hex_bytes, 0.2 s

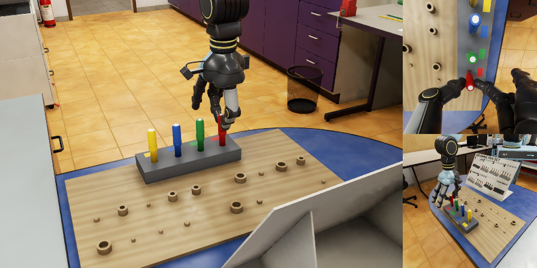R 36 443 863, -2 100 5, -38 -6 92, 13, tips 0 -19 175, 30 98 176, 0 17 178, -30 102 174. Camera 566, -2 49 87, 100 3 0

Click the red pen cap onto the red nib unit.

7FD80281C800800800FF4800800800800800800800800800800800800
